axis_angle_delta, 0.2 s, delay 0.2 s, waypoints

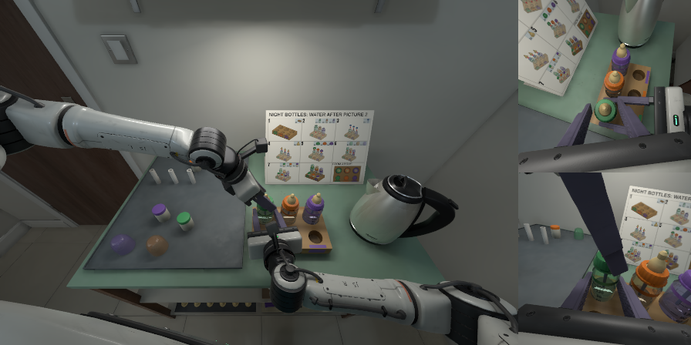R 463 63 72, 85 31 -42, 34 -94 0, 54. L 464 62 140, 30 -39 -87, -80 -60 0, 57. Base. Head 12 44. Camera 150 17 556, 70 15 -69, 21 -98 0

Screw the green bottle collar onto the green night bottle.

right position: 0.0 0.0 0.0; rotation: 0.42 0.28 0.86 0.2; gripper: 4.7
left position: 0.0 0.1 -0.2; rotation: 0.62 0.60 0.51 21.2
base: 0.0 0.0 -0.1
head: -0.1 0.0
